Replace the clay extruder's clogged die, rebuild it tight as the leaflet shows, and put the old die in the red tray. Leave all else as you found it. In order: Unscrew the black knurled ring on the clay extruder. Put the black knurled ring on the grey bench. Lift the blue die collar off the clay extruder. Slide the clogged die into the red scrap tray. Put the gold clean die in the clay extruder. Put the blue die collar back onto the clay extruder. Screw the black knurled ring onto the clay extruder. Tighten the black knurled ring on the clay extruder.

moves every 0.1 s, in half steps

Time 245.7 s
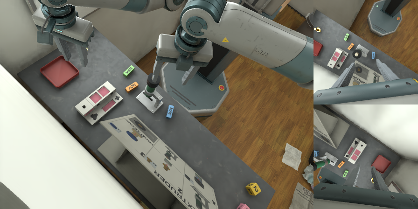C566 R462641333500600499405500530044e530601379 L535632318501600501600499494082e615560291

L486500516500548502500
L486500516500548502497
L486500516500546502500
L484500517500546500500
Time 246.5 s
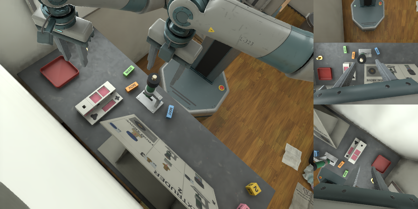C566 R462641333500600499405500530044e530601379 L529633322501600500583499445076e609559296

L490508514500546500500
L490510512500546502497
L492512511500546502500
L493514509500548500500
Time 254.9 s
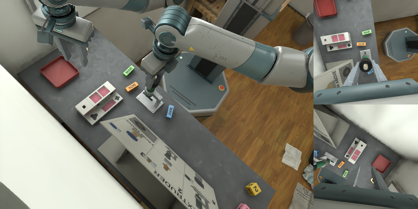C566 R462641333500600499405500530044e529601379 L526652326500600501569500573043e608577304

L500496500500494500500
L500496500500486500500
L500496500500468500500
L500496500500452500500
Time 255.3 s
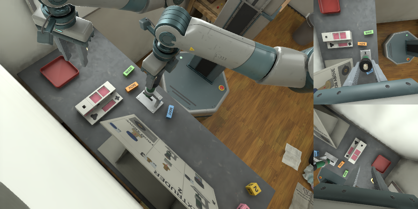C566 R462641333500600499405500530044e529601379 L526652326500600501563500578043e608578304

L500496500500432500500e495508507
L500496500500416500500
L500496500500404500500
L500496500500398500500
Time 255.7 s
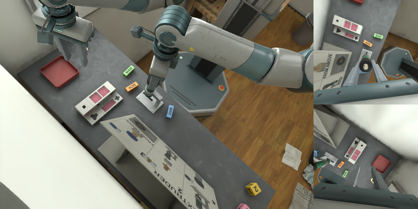C566 R462641333500600499405500530044e529601379 L526652326500600500516500599043e608580305

L500496500500396500500
L500496500500394500500
L500496500500394500500e496518515
L500496498500394500500
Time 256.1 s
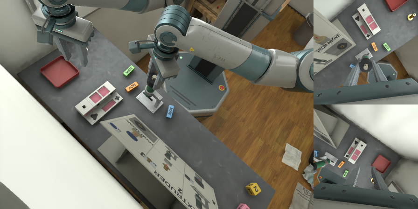C566 R462641333500600499405500530044e529601379 L526652326500600500457500590043e609585307

L500496498500394500500
L500494498500394500500
L500494498500394500500
L499494496498394500500
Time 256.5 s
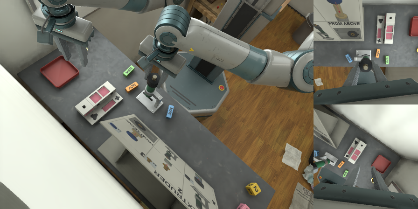C566 R462641333500600499405500530044e529601379 L526652326500600500413500549043e609589310

L499494496498392500500e497520519
L501494496498392500500
L501494496498392500500
L501494496498394500500
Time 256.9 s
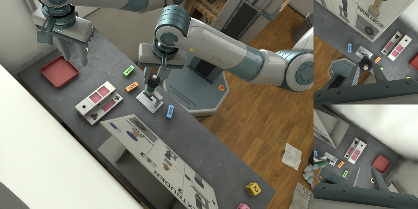C566 R462641333500600499405500530044e529601379 L526652326500600500400500496043e609593313

L501494496498396500500
L501494496498400500500e495518523
L501492496498412500500
L501492496498428500500
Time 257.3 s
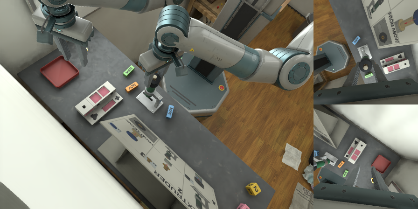C566 R462641333500600499405500530044e529601379 L525652326500600500418500442043e610598317

L503494495498448500500
L503494495500464500500
hold
hold
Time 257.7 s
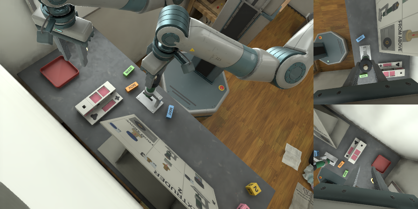C566 R462641334500600499405500530044e529601379 L525652326500600500436500423043e609600319

hold
hold
L503492495500484500500
L503492495500470500500
L503490495500460500500
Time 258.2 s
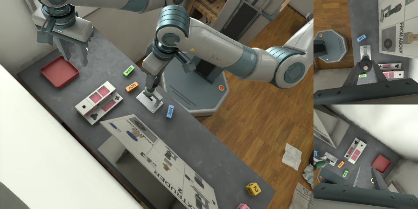C566 R462641333500600499405500530044e530601379 L525652326500600500442500419043e609600320

L504490497500460500500
L504490497500470500500
hold
hold
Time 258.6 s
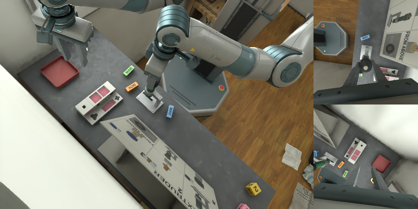C566 R462641333500600499405500530044e530601379 L525652326500600500458500409043e609602322

hold
hold
L504494497
L504496497500500500514e493490495
hold
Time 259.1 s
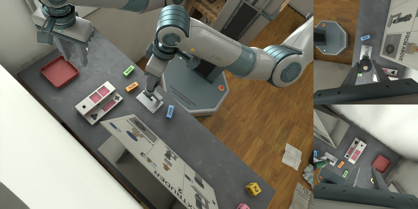C566 R462641333500600499405500530044e530601379 L525651325500600500459500409057e609602321

hold
L502500502
L500500502500502500500
L502498502500510500500
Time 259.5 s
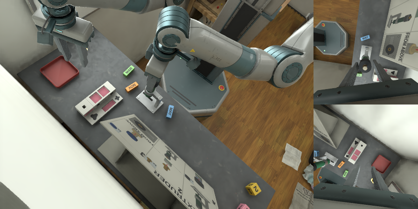C566 R462641333500600499405500530044e530601379 L525652325500600500458500409057e609601321

L502498502500520500500
L504496501498542500500
L504498501498564500500
L504498501500590500500
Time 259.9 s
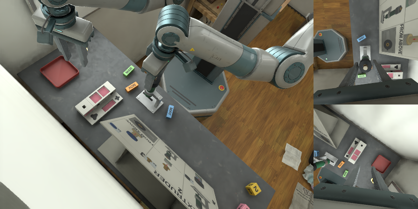C566 R462641333500600499405500530044e529601379 L525652326500600499436499423057e609600320

L502498502500610500500e499464468
L502498500502624500500
L504496499500632500500
L504496499502636500500
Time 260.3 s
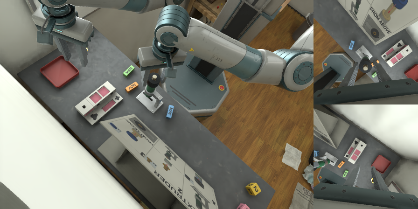C566 R462641333500600499405500530044e530601379 L525652326500600499401500483057e609594314

L504496501500636500500
L504496499500636500500e496460472
L502498502500636500500
L502496502500638500500
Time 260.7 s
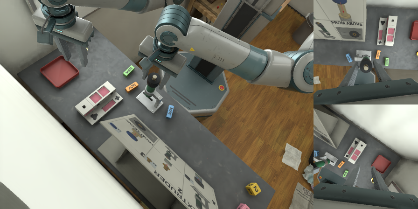C566 R462641333500600499405500530044e530601379 L526652326499600499419500559057e609588309

L502496502502638500500
L502498502502636500500
L502498500500636500500e492466485
L502498500500636500500
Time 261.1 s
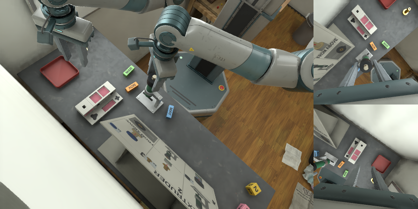C566 R462641333500600499405500530044e530601379 L526652326499600500486500599057e609583306

L502496500500638500500
L504496501500638500500
L502496502500638500500
L504498501500636500500e493470491
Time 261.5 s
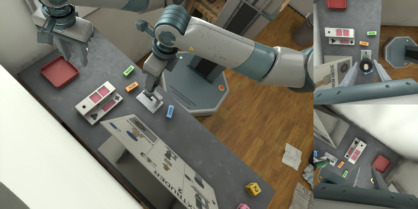C566 R462641333500600499405500530044e530601379 L526652326500600500561500579057e608578304

L502498502500636500500
L502498500500636500500
L502498500500638500500
L504498499500638500500
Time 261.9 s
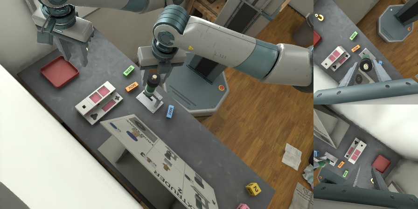C566 R462641333500600499405500530044e530601379 L526652325501600500599499512057e607573303

L504498501500638500500e495474495
L502498502500636502500
L502498502500636502500
L502498502500634500500
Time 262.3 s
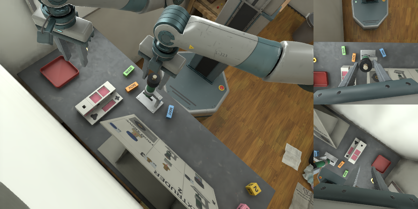C566 R462641333500600499405500530044e530601379 L525652325500600500578500438057e606570302

L504498499500630500500
L502498502500614500500
L504498501500596500500
L504496501500568500500
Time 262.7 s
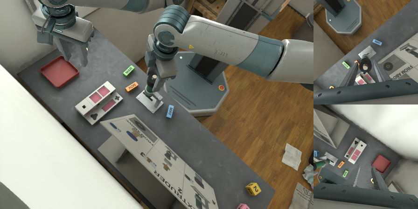C566 R462641333500600499405500530044e530601379 L525652325500600500524499403057e606568301

L504496501500546500500
L502496500500524500500
hold
hold
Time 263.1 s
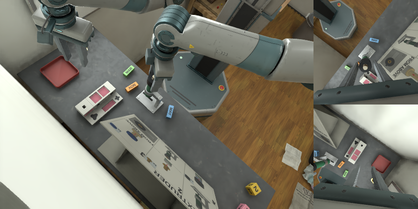C566 R462641333500600499405500530044e530601379 L525652325500600499510499400057e606567301

L502498502
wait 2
L504498501500500500493
L504498501500500500473
hold
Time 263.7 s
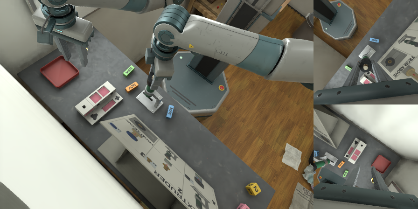C566 R462641333500600499405500530044e530601379 L525652326501600500509499400043e605567301

hold
L504498501
hold
L504498501500494500500
L504498501500486500500e496498503
L504498501500470500500
